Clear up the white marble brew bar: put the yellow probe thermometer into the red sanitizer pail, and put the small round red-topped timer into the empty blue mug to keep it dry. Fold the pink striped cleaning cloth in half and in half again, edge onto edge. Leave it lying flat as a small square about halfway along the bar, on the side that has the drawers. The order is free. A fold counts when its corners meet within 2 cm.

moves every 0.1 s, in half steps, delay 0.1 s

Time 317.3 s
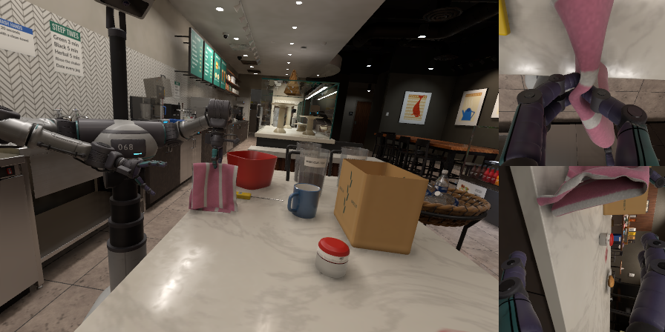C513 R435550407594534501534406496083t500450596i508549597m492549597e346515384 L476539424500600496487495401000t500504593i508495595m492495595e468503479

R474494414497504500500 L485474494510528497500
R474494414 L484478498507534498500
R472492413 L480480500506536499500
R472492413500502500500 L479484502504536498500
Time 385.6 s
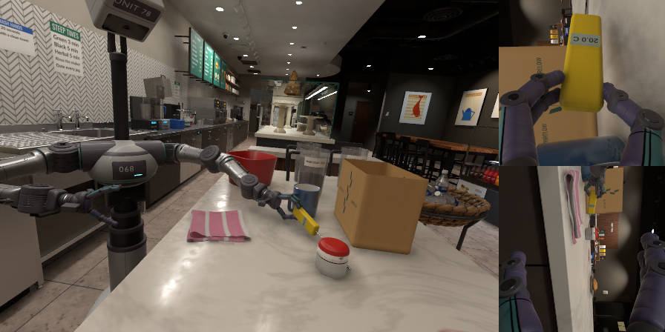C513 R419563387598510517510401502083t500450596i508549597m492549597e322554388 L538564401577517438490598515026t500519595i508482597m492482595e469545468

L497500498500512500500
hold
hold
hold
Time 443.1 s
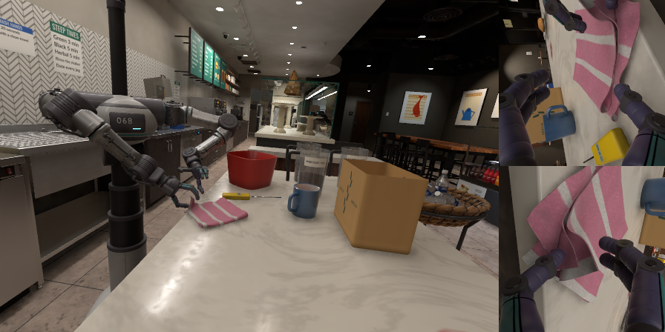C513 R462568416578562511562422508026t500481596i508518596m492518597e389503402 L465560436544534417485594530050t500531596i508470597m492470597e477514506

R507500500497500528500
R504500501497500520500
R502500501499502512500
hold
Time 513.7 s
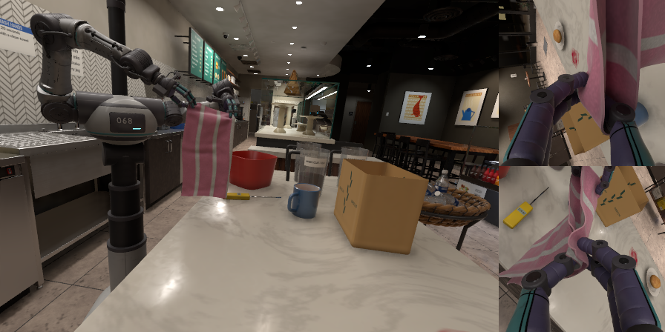C513 R458496419583554512550434444000t500494597i508502597m492501598e369456418 L487501427528549418484587547000t500502598i508500597m492499597e473491517

hold
hold
hold
hold
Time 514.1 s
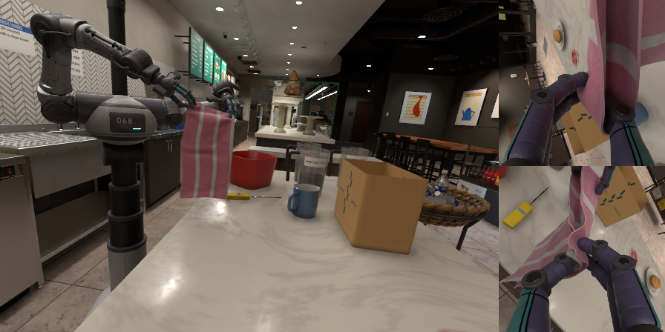C513 R458496419583554512550434444000t500494597i508502597m492501598e369456418 L487501427528549418484587547000t500502598i508500597m492499597e473491517

hold
hold
hold
hold
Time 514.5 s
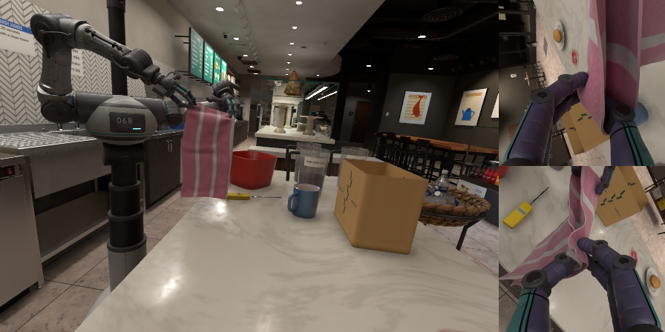C513 R458496419583554512550434444000t500494597i508502597m492501598e369456418 L487501427528549418484587547000t500502598i508500597m492499597e473491517

hold
hold
hold
hold
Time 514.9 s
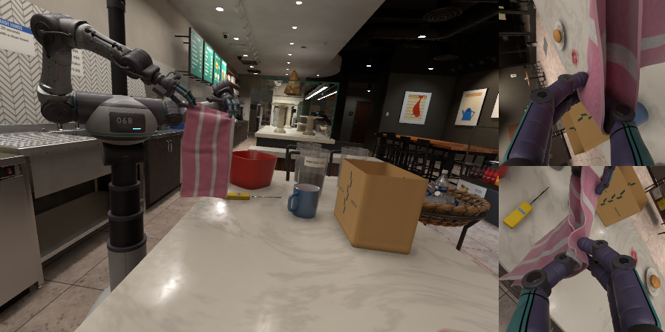C513 R458496419583554512550434444000t500494597i508502597m492501598e369456418 L487501427528549418484587547000t500502598i508500597m492499597e473491517

hold
hold
hold
hold
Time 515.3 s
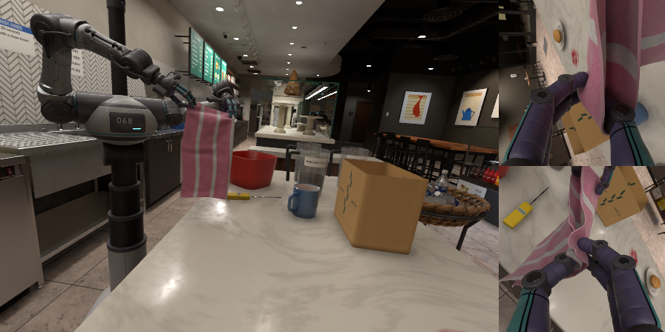C513 R458496419583554512550434444000t500494597i508502597m492501598e369456418 L487501427528549418484587547000t500502598i508500597m492499597e473491517

hold
R501510496 L501508496
R503520492 L501516491
R505530486 L505524486
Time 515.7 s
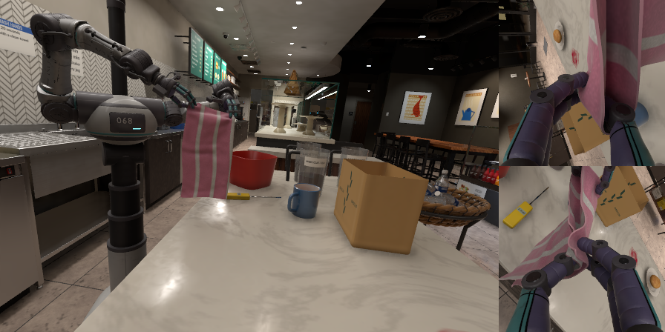C513 R458497419583554512550434444000t500494597i508502597m492501598e370458417 L487503426528550418484587547000t500502598i508500597m492499597e474491516

R505534484 L506528485
R505534479 L505530479
R507532473 L507528473
R508528466 L508524466
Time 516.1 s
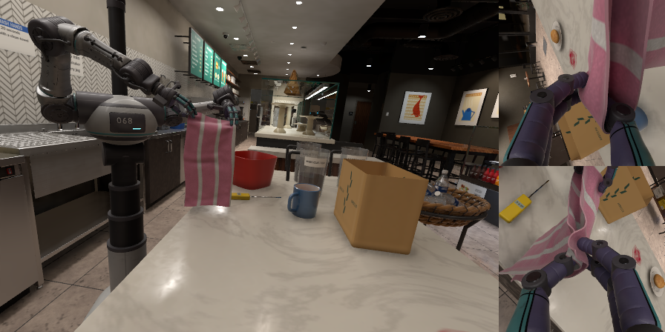C513 R460504415583554512550434444000t500494597i508502597m492501598e372462412 L489509422528549418484587547000t500502598i508500597m492499597e475491512

R508524459 L508520461
R509520454 L507518456
R509518454 L509518454e504502454
R507520456 L509522454
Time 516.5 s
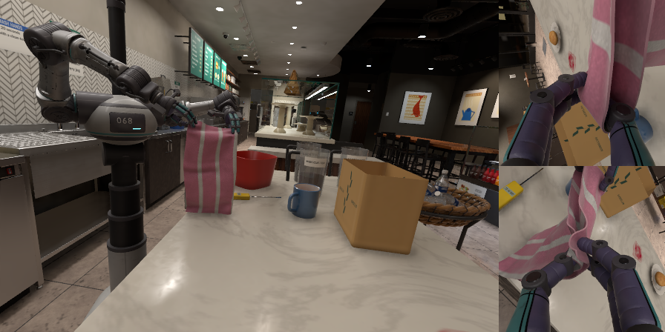C513 R461509407583554512550434444000t500494597i508502597m492501598e374467407 L491513415528550418484587547000t500502598i508500597m492499597e475490506

R508524459 L509524457
R510528460 L508528461
R507532463497500500500 L506530465
R505528469 L507528470
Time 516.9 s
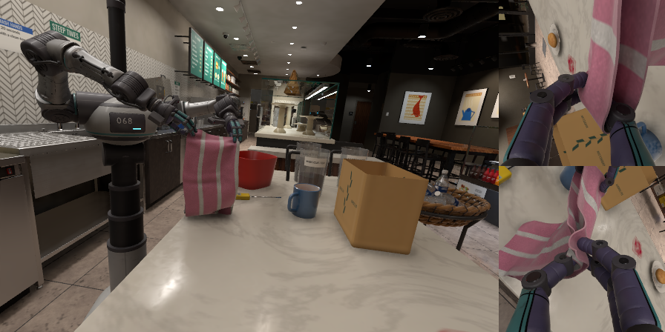C513 R464514398583554512551434444000t500494597i508502597m492501598e376474403 L493518406528550418484587547000t500502598i508500597m492499597e476491496

R504522478 L504522478
R501512488 L501512488
L501502496
R500498500
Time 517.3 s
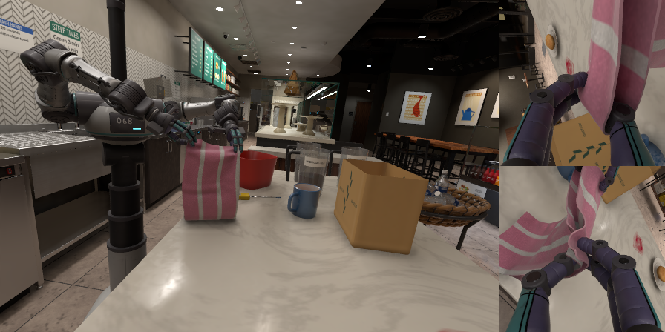C513 R465519393583554511551434445000t500494597i508502597m492501598e377479400 L494523401528550418484587547000t500502598i508500597m492499597e476493490

hold
hold
hold
hold
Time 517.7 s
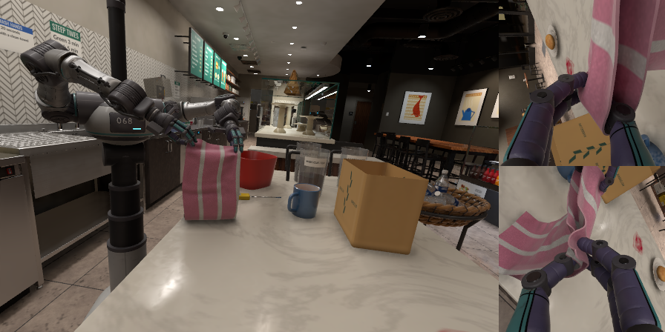C513 R465519393583554511551434445000t500494597i508502597m492501598e377479400 L494523401528550418484587547000t500502598i508500597m492499597e476493490

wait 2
R497492510506502499500 L497492510502500501500
R495484521512502497500 L495484521504500501500
R492476531520500497500 L494476532504500501500
R491472536522500497500 L492472539506500502500
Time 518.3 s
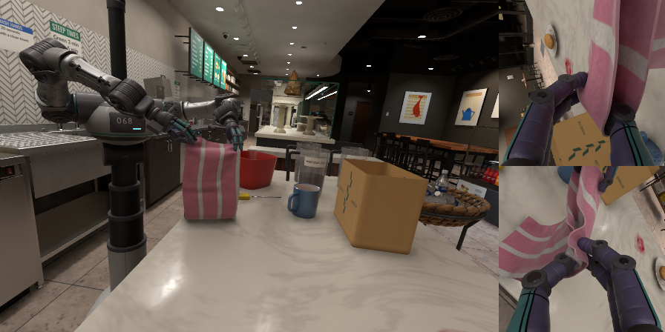C513 R464517396584553514549437440000t500495597i508502597m492501598e376477400 L493521403528551419484586549000t500502598i508500597m492499597e476491494

R492470539525502496500 L492470539506500502500
R492470539525502496500 L492472539506500502500
R490472537525500496500 L492472539506500502500
R491474536527502497500 L492474539508500503500
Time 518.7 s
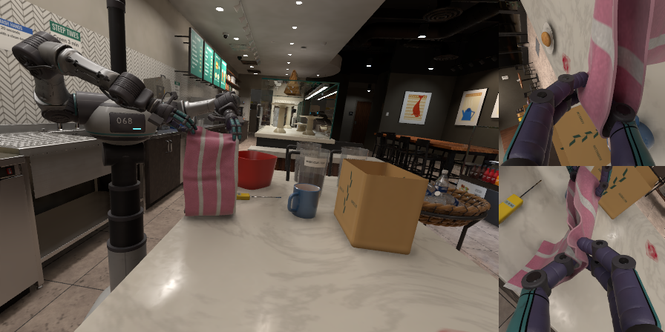C513 R462511404585548522548448429000t500495597i508502597m492501598e372474400 L491515412527555421482584552000t500502598i508500597m492499597e475489502

R493476537528504498500 L490476537506500502500
R492478539529506501500 L492476539506500502500
R490480540529506504500 L492478539506500502500
R490480540529506504500 L492480539506500502500
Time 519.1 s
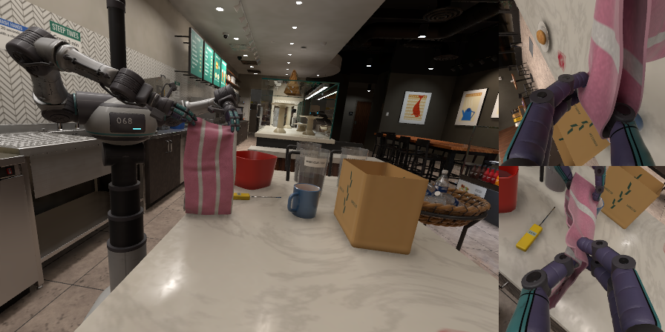C513 R460506412586542529545464418000t500495597i508502597m492501598e370472400 L489510420526559424481581556000t500502598i508500597m492499597e474488509

R492482539530508502500 L492482539504500501500
R493482537530508502500 L492482539504500501500
R491484536529508504500 L493482537506500502500
R491484536529506504500 L493482537
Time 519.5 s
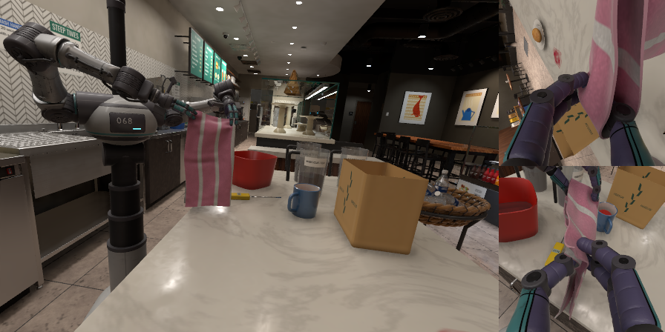C513 R459502420586538533541484410000t500495597i508502597m492501598e368470401 L488506428526562426480579559000t500502598i508500597m492499597e473489515

R492486531525506503500 L492484531504500501500
R495490524520504503500 L493488522
R497494515512502501500 L496494512502500501500
L499498504
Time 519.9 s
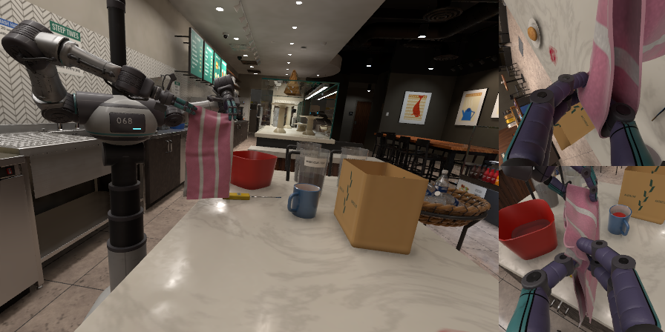C513 R457499426587535536538501407000t500495597i508502597m492501598e367470400 L486503434525564427480577561000t500502598i508500597m492499597e472490519

hold
hold
hold
hold
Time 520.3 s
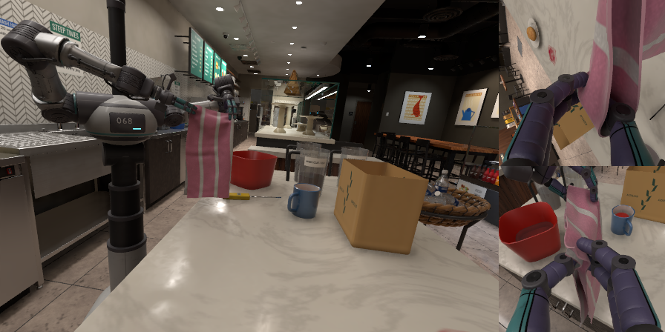C513 R457499427587534536538501407000t500495597i508502597m492501598e367470400 L486503434525564427479577561000t500502598i508500597m492499597e472490519

hold
hold
hold
hold
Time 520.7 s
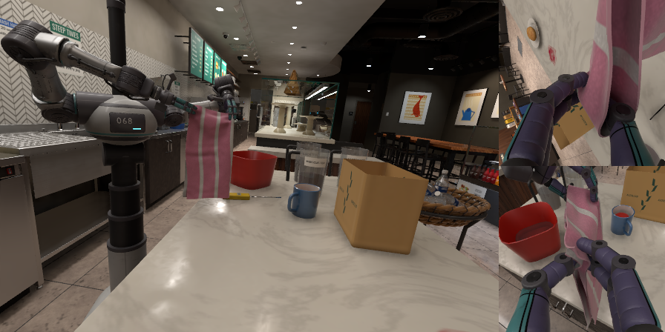C513 R457499426587534536538501407000t500495597i508502597m492501598e367470400 L486503434525564427479577561000t500502598i508500597m492499597e472490519

hold
hold
hold
hold
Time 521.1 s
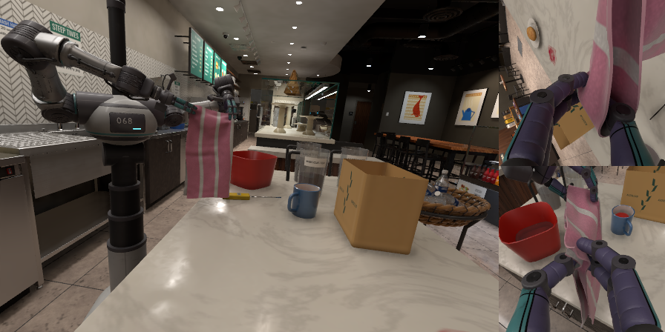C513 R457499426587534536538501407000t500495597i508502597m492501598e367470400 L486503434525564427479577561000t500502598i508500597m492499597e472490519

hold
hold
hold
hold
